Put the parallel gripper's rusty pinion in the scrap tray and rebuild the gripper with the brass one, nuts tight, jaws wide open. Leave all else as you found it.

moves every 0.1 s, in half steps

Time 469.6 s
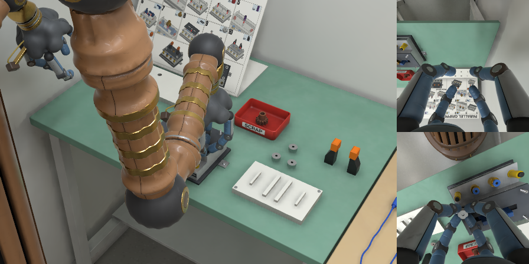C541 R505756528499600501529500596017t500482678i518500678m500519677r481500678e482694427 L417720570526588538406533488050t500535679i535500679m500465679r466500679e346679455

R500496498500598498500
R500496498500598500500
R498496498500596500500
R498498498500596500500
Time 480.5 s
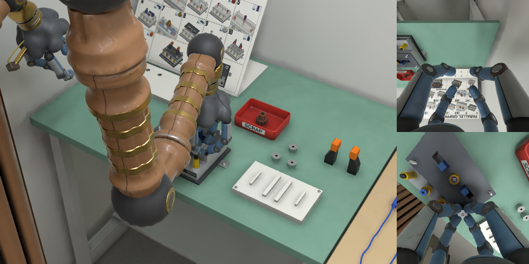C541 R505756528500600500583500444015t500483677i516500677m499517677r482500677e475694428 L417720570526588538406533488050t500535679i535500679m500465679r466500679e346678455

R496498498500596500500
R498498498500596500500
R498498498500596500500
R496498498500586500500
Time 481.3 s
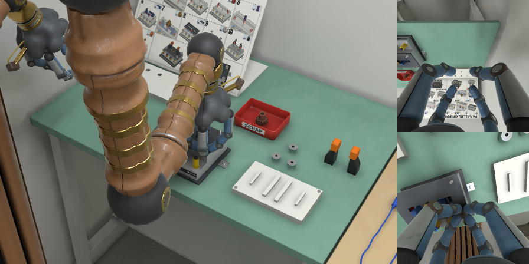C541 R505757528500600500489500401014t500483677i517500677m500517677r482500677e474694429 L417720569526588538406533488050t500535679i535500679m500465679r466500679e346678455

R498498498500500500500
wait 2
Rt500505497i492501496m501492496r507499496
Rt500499500i499500500m500499500r501500500
Ri501500500m500501500r499500500
Rt500499500i501500500m500502500r498500500
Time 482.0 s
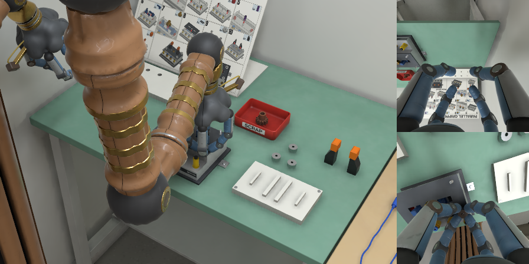C541 R505756528500600500489500401018t500481678i518499678m500519678r481501678e474694429 L417720569526588538406533488050t500535679i535500679m500465679r466500679e346678455

Rt500498499i502500499m500502499r498500499
Rt500498499i502500499m500502499r497500499
R498498498t500497500i503500499m500502500r498500500
Rt500498500
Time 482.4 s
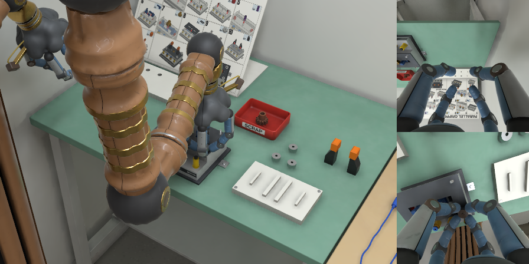C541 R505756528500600500489500401023t500478677i521500677m500521677r478501677e474694430 L417720570526588538406533488050t500535679i535500679m500465679r466500679e346678455

R498496498t500498501i503500501m500502501r498500501
R500494498t500498501i503500501m500503501r498500501
R500492498t500498501i503500501m500503501r497500501
R500492498t500498501i502500501r498499501
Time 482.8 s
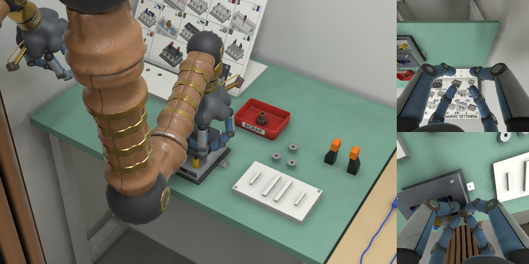C541 R505755528500600500489500401028t500476678i524500678m500524678r476501678e473694430 L417720570526588538406533488050t500535679i535500679m500465679r466500679e346678455

R498494498500488498500m500502501
R498498498500468500500e496502500
R498500498500444500500r499500501e494502501
R500498498500422500500
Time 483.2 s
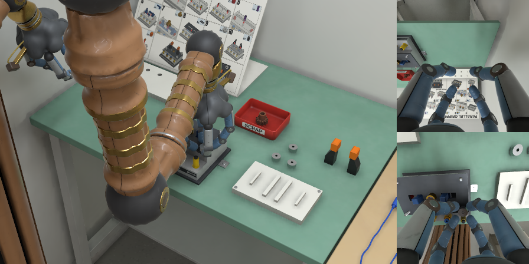C541 R504755528501600500521500402030t500475679i525500678m500525679r475500679e473695430 L417720570526588538406533488050t500535679i535500679m500465679r466500679e346679455

R500498498500408500500
R498500498500404500500
R500500498500404500500
R502498498500404500500e504500498
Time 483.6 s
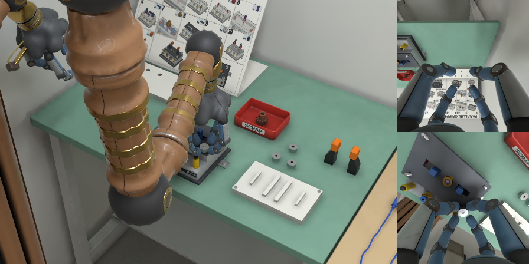C541 R505755528501600500581499442030t500475679i525500679m500525679r474500679e474695429 L417720570526588538406533488050t500535679i535500679m500465679r466500679e346679455

R500500498500404500500e504500496
R498500498500404500500e504500496
R500498498500406500500e506500499
R500498498500406500500e508498497
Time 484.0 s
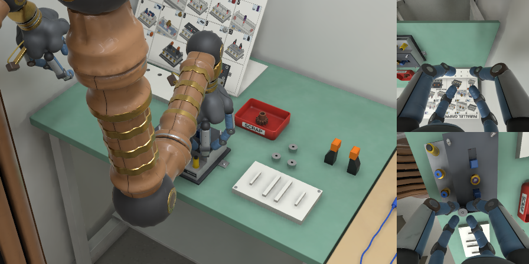C541 R505755528501600500600499502030t500475679i525500679m500525679r474500679e476695428 L417720570526588538406533488050t500535679i535500679m500465679r466500679e346679455

R498500498500404502500e514498495
R498500496500402502500e525498494
R500498496500400500500e543496490
R500498498500400500500e566490486
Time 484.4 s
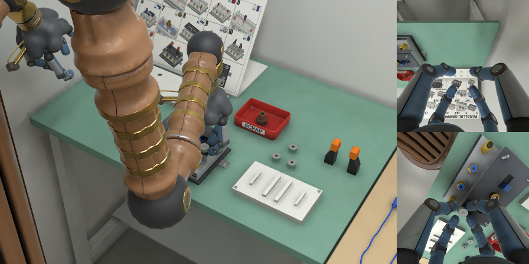C541 R505755528500600500572500570030t500475679i525500679m500525679r474500679e483694427 L417720570526588538406533488050t500535679i535500679m500465679r466500679e346679455

R500498498500400500500e586484486
R498498498500400502500
R498498498500400502500
R498500500502400502500
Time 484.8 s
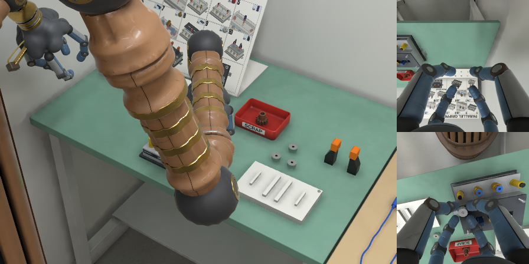C541 R505755528500600500493500600030t500475679i525500679m500525679r475500679e503689424 L417720569526588538406533488050t500535679i535500679m500465679r466500679e346679455

R500500498500400502500
R500498498500400502500
R498498498500400502500
R498500498500400502500
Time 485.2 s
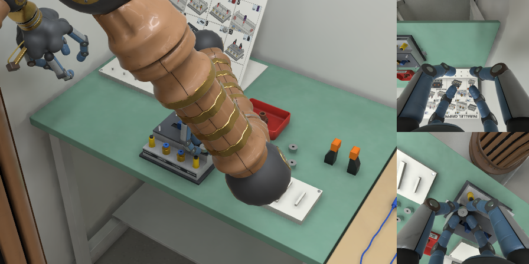C541 R504755528500600499425501566030t500475679i525500679m500525679r475500679e524679427 L417720569526588538406533488050t500535679i535500679m500465679r466500679e346679455

R498500496500400502500
R500498496500400502500
R500498498500400502500
R498498498500400502500
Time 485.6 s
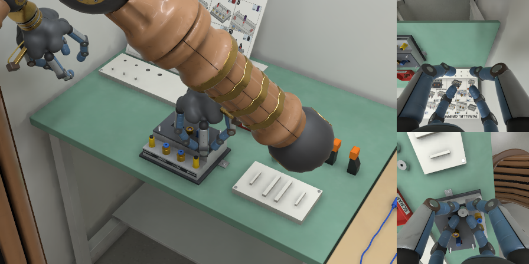C541 R505755528501600499400501495030t500475679i525500679m500525679r475500679e541666433 L417720569526588538406533488050t500535679i535500679m500465679r466500679e346679455

R498498498500404502500
R498498498500422502500
R498500498500444502500
R498502498500470502500
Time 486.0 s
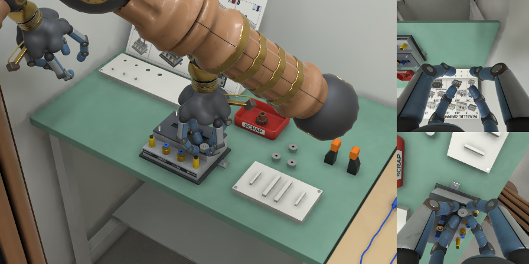C541 R505755528501600499417500445030t500475679i525500679m500525679r475500679e551655441 L417720569526588538406533488050t500535679i535500679m500465679r466500679e345679455

R500504498
R500506498
R500506498
hold
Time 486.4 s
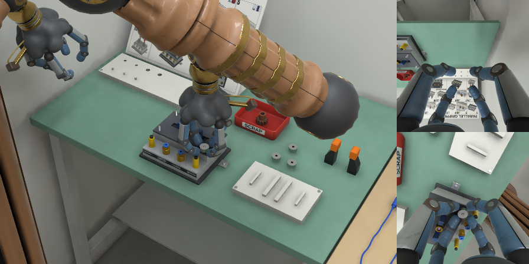C541 R505756528500600499417499444030t500475679i525500679m500525679r475500679e551655441 L417720569526588538406533488050t500535679i535500679m500465679r466500679e345679455

hold
Rt500505500i496500500m500495500r505500500
hold
Rt500505500i496500500m500495500r505500500
Rt500503500i495500500m500496500r504500500
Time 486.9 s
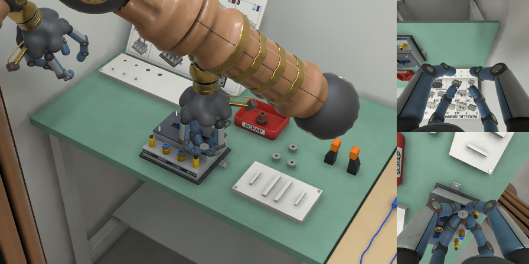C541 R505756528500600499417500444021t500480679i521500679m500521679r479500679e551655441 L417720569526588538406533488050t500535679i535500679m500465679r466500679e346679455

Rt500503498i495500497m500494497r506500497
Rt500508495i488500493m500487492r513500493
R498502498500512500500t500512493i483501490m500482489r518500489
R498500498500532500500i484501491
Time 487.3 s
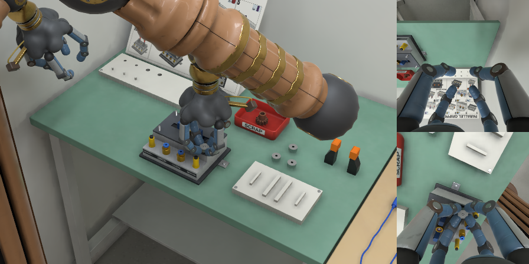C541 R505756528500600500415499447018t500482678i519499678m501519678r481500678e551655440 L417720570526588538406533488050t500535679i535500679m500465679r466500679e346679455

R498498498500558498500
R498498498500582498500t500510494e451556465
R498498498500596500500i485500491m498483490r516500491
R498498498500602500500
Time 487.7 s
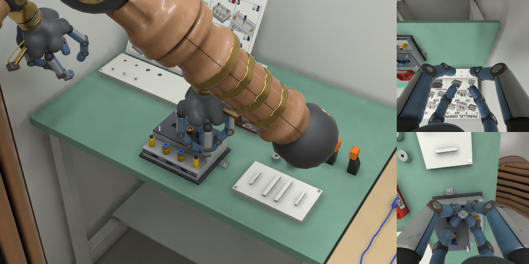C541 R505756528499600500400499501017t500482678i519500677m501519678r481500678e541666433 L417720569526588538406533488050t500535679i535500679m500465679r466500679e345678455

R498498498498602500500
R498498500498602500500
R498498500500600498500
R498498498500600498500
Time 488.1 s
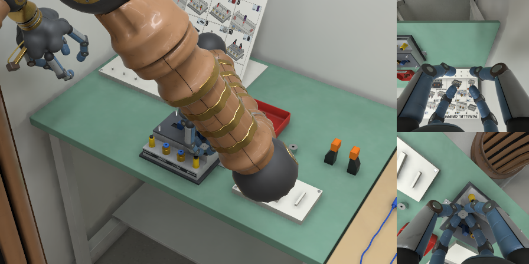C541 R505756528499600500430499571017t500482677i519499677m501519678r481500678e525679426 L417720569526588538406533488050t500535679i535500679m500465679r466500679e346679455

R498498498500600498500
R498498500498602498500
R498498500498602498500
R498498498500600498500
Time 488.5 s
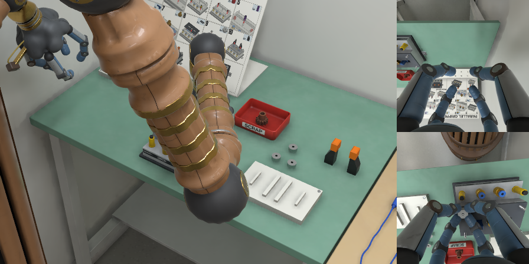C541 R505756528499600500500500600017t500481678i519499677m501519678r481500678e504689424 L417720569526588538406533488050t500535679i535500679m500465679r466500679e346679455

R498498498500600498500m497484491
R498498498500600500500
R498498498500600500500
R498498498498600498500
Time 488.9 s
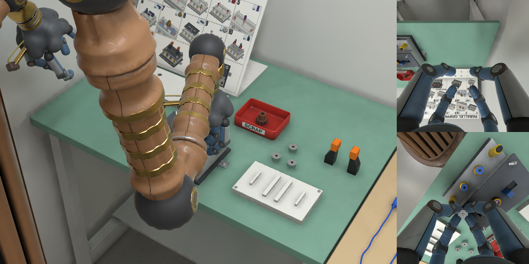C541 R505756528499600501569500572017t500482677i519499677m501519678r481499678e484694426 L417720570526588538406533488050t500535679i535500679m500465679r466500679e346679455

R498498498498600498500
R498498498500598498500
R498498498500596500500
R500498498500596500500
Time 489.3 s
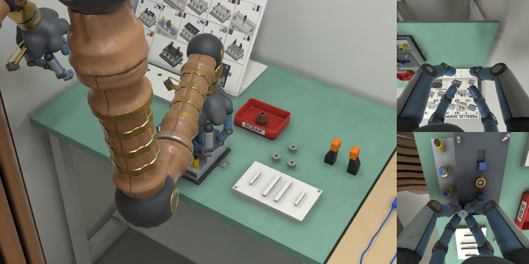C541 R505756528500600501600500505017t500482677i519500677m501519678r481499678e477694428 L417720570526588538406533488050t500535679i535500679m500465679r466500679e346679455

R500498498500596500500
R498498500500596500500
R498498500500596500500m495484491
R498498498500596498500
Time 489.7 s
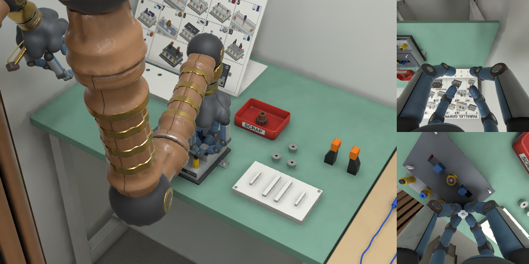C541 R505757528500600500583500444018t500482677i519499677m502519678r482501678e475694429 L417720569526588538406533488050t500535679i535500679m500465679r466500679e346679455

R498498498500596498500
R500498498500596500500i486501492m499484491
R498498498500592500500
R498498498500576500500
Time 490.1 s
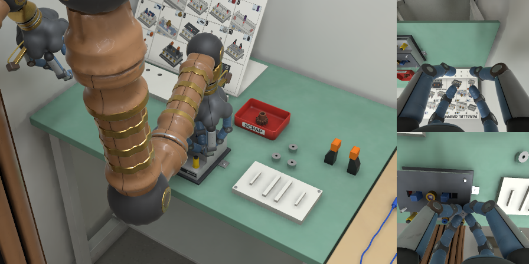C541 R505757528501600500516499401013t500484676i517497676m503517677r484502676e474695429 L417720570526588538406533488050t500535679i535500679m500465679r466500679e346679455

R498498498500556500500
R498498498500530500500i487506493m495485492r513495493
hold
Ri487509493m493486492r512493493
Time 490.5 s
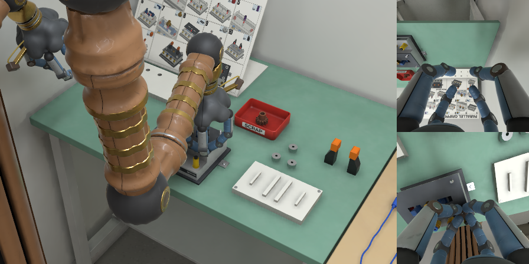C541 R504757528500600499489499401013t500484676i517495676m504517677r485503676e473695430 L417720570526588538406533488050t500535679i535500679m500465679r466500679e346679455

hold
Rt500506497i490504495m496489494r509496495
Rt500502499i496502498m499496498r503499498
Rt500499500i500499500m501500500r500501500
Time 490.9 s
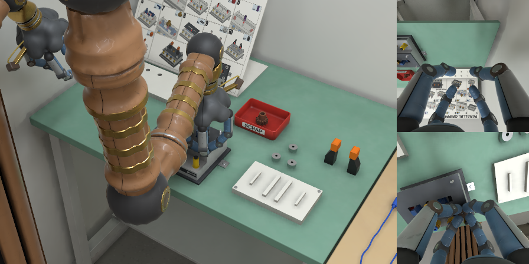C541 R505756528500600499490499401014t500483676i517495676m504517677r484503676e473695430 L417720570526588538406533488050t500535679i535500679m500465679r466500679e346679455

Rt500499500i501500500m500501500r499500500
Rt500498500i502500500m499502500r498500500
Rt500498500i502501500m499502500r498500500
Rt500498499i502501499m499502499
R500498498
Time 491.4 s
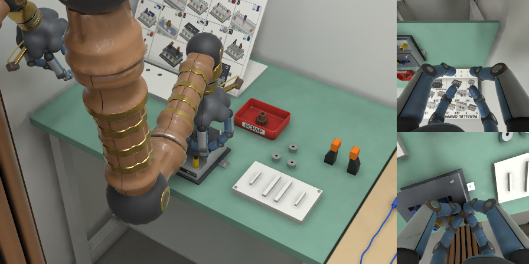C541 R504756528500600499490499401020t500480676i520495676m504520677r481504677e473695430 L417720570526588538406533488050t500535679i535500679m500465679r466500679e346679455

Ri501500500m500501500
Rt500499501i501501501m500502501r498499500
hold
R500496498t500499501m499502501r497499501
R500492498t500498501i502502501m498502501r497498501
R500490498t500497502i503503502m497503501r496498502
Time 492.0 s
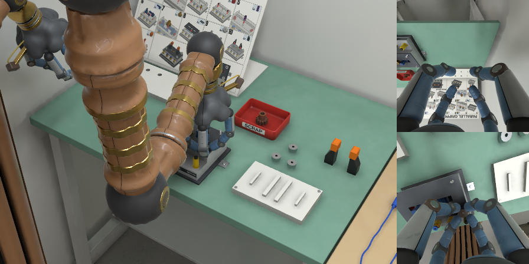C541 R505756528500600499490499401024t500479677i521497677m503522678r478502677e473695430 L417720570526588538406533488050t500535679i535500679m500465679r466500679e346679455

R498492498500498500500t500497502
R498496498500480500500i502502501r498499501
R498498498500458500500t500499500e498500500
R500500498500434500500t500499500i501501500m499501500r499499500e498500498
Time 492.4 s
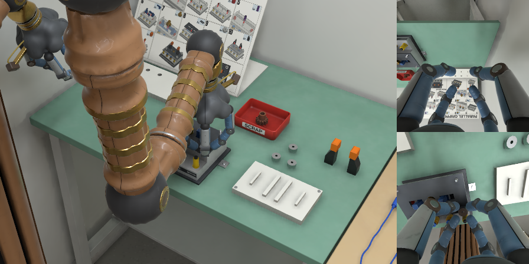C541 R505755528500600499506499400029t500476679i524499679m501525678r476501679e473695430 L417720570526588538406533488050t500535679i535500679m500465679r466500679e346679455

R500500498500416500500e500500498
R498500498500408500500e502500496
R498498498502408500500e504500496
R500498498502406500500
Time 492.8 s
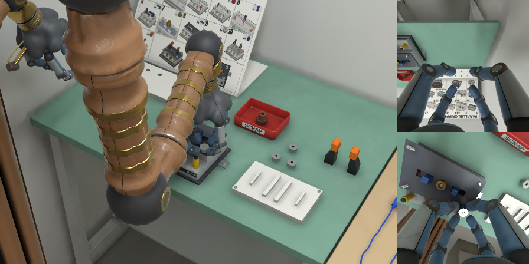C541 R504755528501600500560500420030t500475679i525500679m500525678r475500679e474694429 L417720570526588538406533488050t500535679i535500679m500465679r466500679e346679455

R500500498500404500500
R500500498500404500500
R500498498500408500500
R500498498500422500500e500500500
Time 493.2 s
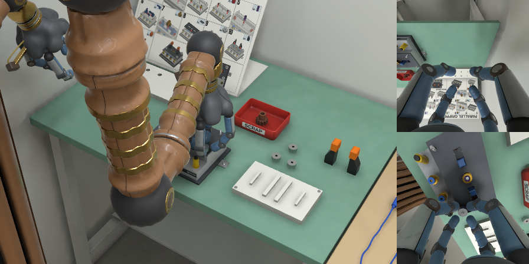C541 R505755528500600501599500489031t500475679i525500679m500525678r475500679e476694428 L417720570526588538406533488050t500535679i535500679m500465679r466500679e346679455

R498498498500440500500e496500502
R500502498500464500500
R500504500
R498506500500498500500
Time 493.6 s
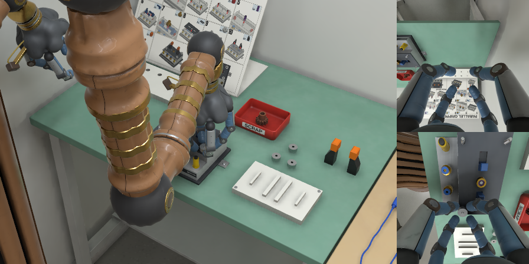C541 R505755529500600501598500519031t500475679i525500678m500525678r475500679e475694429 L417720569526588538406533488050t500535679i535500679m500465679r466500679e346679455

R498504498
R500504496i502500501
hold
Ri502500501
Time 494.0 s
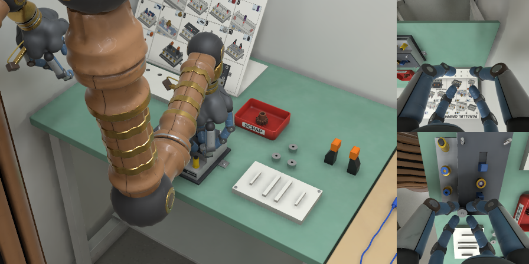C541 R505756529500600501598500519031t500475679i524500678m500525678r475500679e476694428 L417720569526588538406533488050t500535679i535500679m500465679r466500679e346679455

Ri503500501
Rt500501500i502500501r501500500
Rt500507500i496500501m500494500r506500500
Rt500511500i490500501m500489500r511500500
Rt500504500i495500500m500494500r506500500
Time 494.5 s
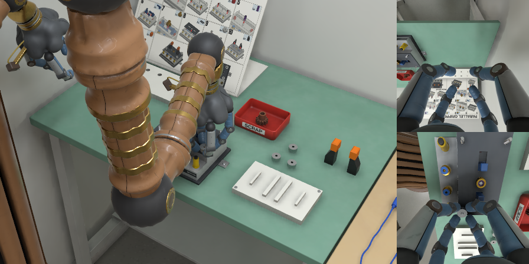C541 R505756529500600501598500519021t500480680i520500679m500521679r479500679e476694428 L417720570526588538406533488050t500535679i535500679m500465679r466500679e346679455

Rt500508494i489500492m500489493r512500492
Rt500521488i472500482m500473483r529500482
Rt500521489i472500483m500473483r528500482
Rt500519490i474499485m500475485r527499484
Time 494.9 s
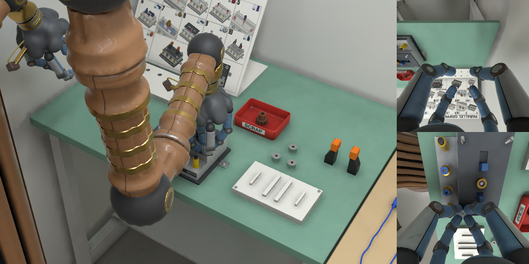C541 R505756528500600500598500519012t500484678i516501677m500516677r484501677e475694429 L417720570526588538406533488050t500535679i535500679m500465679r466500679e346679455

Rt500519489m500475484
Ri474498483
hold
R498500498500504500500
R498500498500510500500
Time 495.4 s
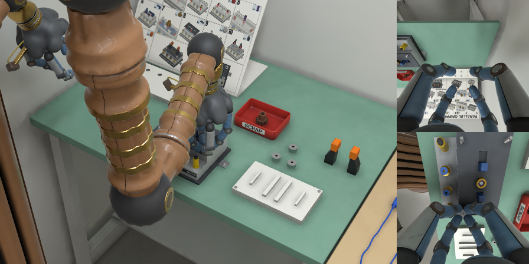C541 R505756528500600500599500517012t500484678i516501678m500516677r484502678e475694429 L417720570526588538406533488050t500535679i535500679m500465679r466500679e346679455

R500500498500516500500
R498500498500520500500t500521487i472498481m499473482r529497481
R498500498500524498500
R498500498500526498500t500523485i468499478m498469479r531495478
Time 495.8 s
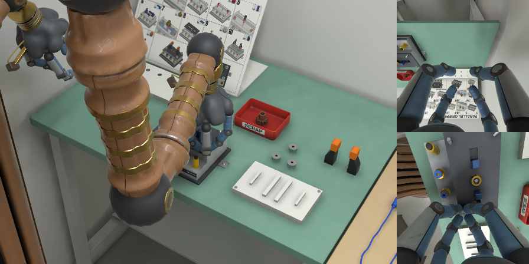C541 R505756528500600500600500501012t500484678i516500678m502516677r485503678e475694429 L417720570526588538406533488050t500535679i535500679m500465679r466500679e346679455

R498500498500526500500t500525483i465500475m497466476r534495476
R498500500500524500500t500526483i465501474r534494476
R498500500500524500500m495467476r533493476
R498500500502526500500t500525483i466502475m494467477r532492477
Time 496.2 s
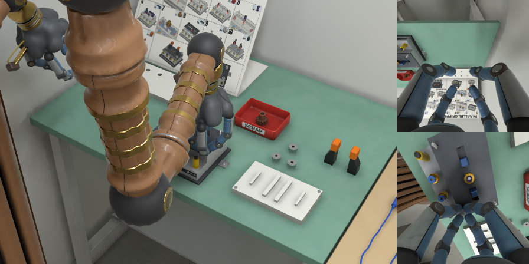C541 R505756528500600500598500482011t500485678i516499678m503516677r486504677e475694429 L417720569526588538406533488050t500535679i535500679m500465679r466500679e346679455

R498500500500526500500m494468477r532491477
R498500500500524500500
R498500500500520498500
R498500500500514498500i466503476m493468478r531490478
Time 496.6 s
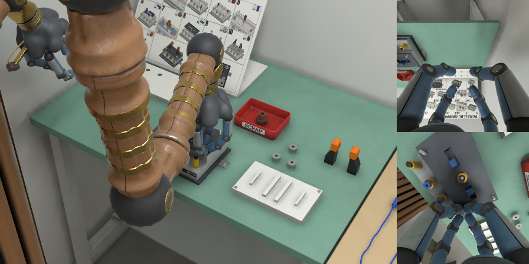C541 R505756528501600500594500467011t500485678i516499678m504516677r485503678e475694429 L417720569526588538406533488050t500535679i535500679m500465679r466500679e346679455

R498500500500510500500
R500500500500510500500
R500500500500510500500t501524484i466504476m491468477
R500500500500510500500
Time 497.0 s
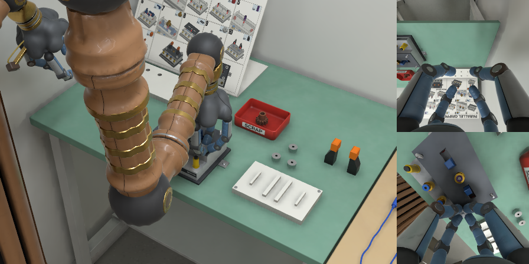C541 R505756528500600500592500462011t500485678i516499678m504516677r485501678e475694429 L417720569526588538406533488050t500535679i535500679m500465679r466500679e346679455

R500500500500510500500
R498500500500510498500
R498500500502510498500
R500500500502510500500t501524484i467505476m490468477
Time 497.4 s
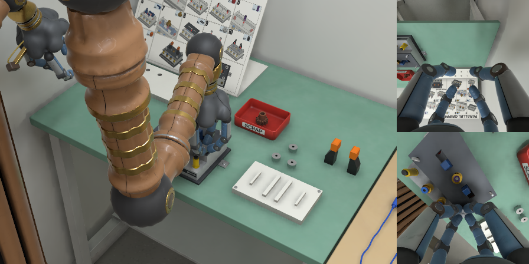C541 R505756528501600501589500455011t500485678i516499678m503516677r485500678e475694428 L417720570526588538406533488050t500535679i535500679m500465679r466500679e346679455

R500500500500508500500t501524484
R500500500500510500500t501524484i466505475m489468477
R500500500500510500500t501524484
R498500500500510500500t502524484
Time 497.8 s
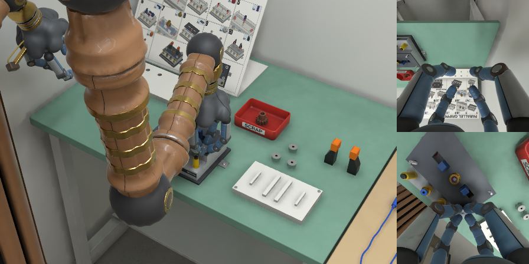C541 R505756528500600500587500451012t500485678i516500678m503516678r485500678e475694429 L417720570526588538406533488050t500535679i535500679m500465679r466500679e346679455

R498500500500510500500t502524484
R500498498500496500500t502524484i466505476m489468477
Rt502524484m488468477
Rt502524484r531494478
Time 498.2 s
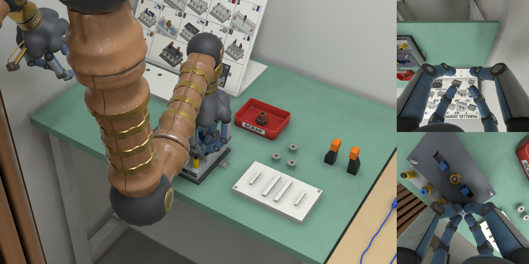C541 R505756528500600500588500452012t500485678i516500678m502516678r485499678e475694429 L417720570526588538406533488050t500535679i535500679m500465679r466500679e346679455

Rt502524484
Rt502524484r531495478
R498500498500504500500t502524484
R498500498500506500500t502524484
R498500498500506500500t502524484
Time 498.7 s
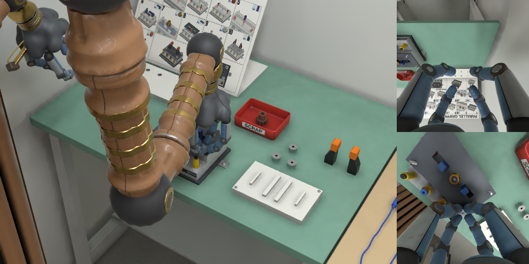C541 R505756528500600500587500450012t500485678i516500678m502516678r485499678e475694429 L417720570526588538406533488050t500535679i535500679m500465679r466500679e346679455

R498500498500508500500t502524484m488468478
R498500498500510500500t502524484m488468477
R498500498500510500500t502524484
R498500498500512500500t502524484m487468477r530496479
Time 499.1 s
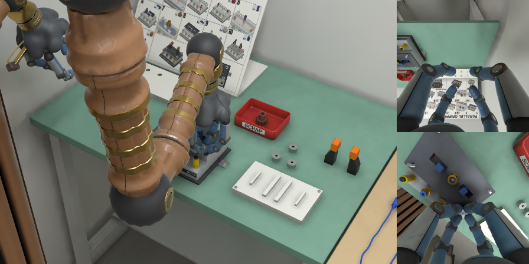C541 R505756528500600500584500446012t500485678i516500678m502516678r485499678e475694429 L417720570526588538406533488050t500535679i535500679m500465679r466500679e346679455

R498498498500512500500t502524484
R498500498500510500500t502524484
R498500498500510500500t503524484
R498500498500510500500t503524484
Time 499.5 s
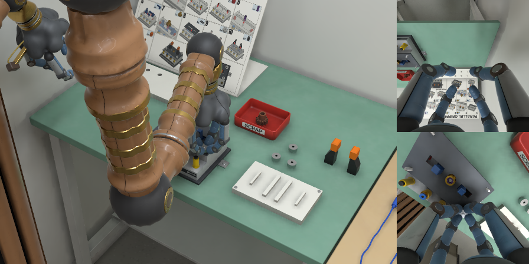C541 R505756528500600500581500441012t500485678i516500678m502516678r485500678e475694429 L417720570526588538406533488050t500535679i535500679m500465679r466500679e346679455

R498500498500508500500t503524484i467505476m486468477
Rt503524484
R498500498500506500500t503524484
Rt503524484
